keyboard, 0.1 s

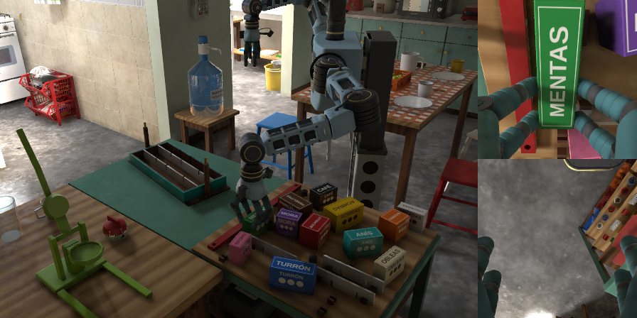R 48 474 1900, 0 100 0, -16 0 -99, 112, tips 19 -66 131, 19 66 131, -19 66 131, -19 -66 131. L 22 711 1036, 0 100 0, 77 0 -64, 27, tips 18 22 130, 19 -22 131, -19 -22 131, -19 21 130. Base. Camera 779, -1 45 89, 100 2 0

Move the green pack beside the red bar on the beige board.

L> q1 x15 thumb 0 8 3 index 0 -13 7 middle 0 -12 6 ring 0 12 7
